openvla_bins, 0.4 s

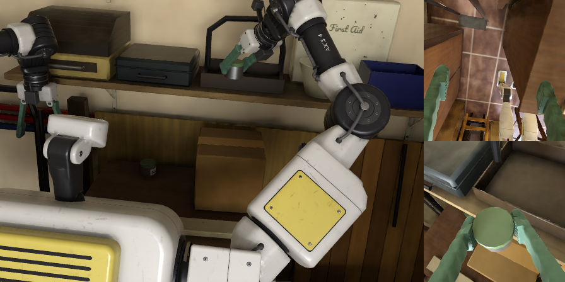R 62 -209 1157, -43 31 85, 85 -18 50, 47. L -501 -17 1236, -6 90 44, 99 10 -6, 124. Camera 743, 6 -90 -44

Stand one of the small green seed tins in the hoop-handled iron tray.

185 102 166 125 170 149 77 128 128 128 128 128 128 255
